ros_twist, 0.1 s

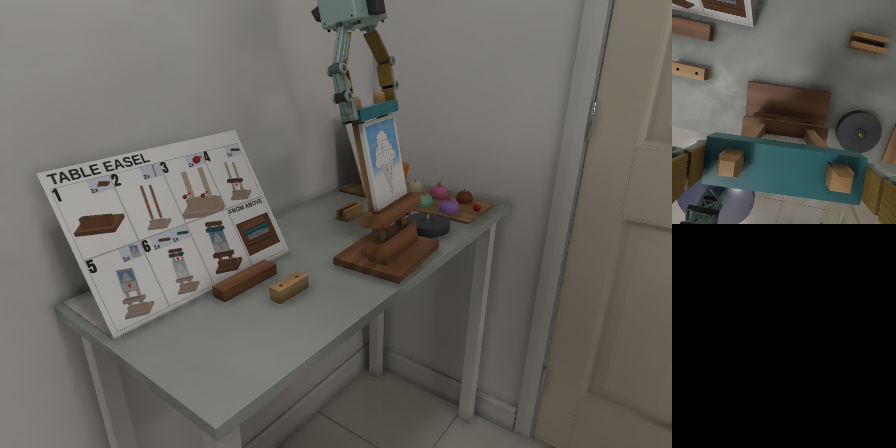R 824 -287 322, -22 -2 -98, 8 -100 0, 149. Camera 254 526 486, 59 -71 -39, -78 -63 -2

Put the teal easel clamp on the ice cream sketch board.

twist: {linear: {x: -0.006, y: 0.000, z: -0.019}, angular: {x: 0.00, y: 0.00, z: 0.00}}
gripper: {position: 0.139}
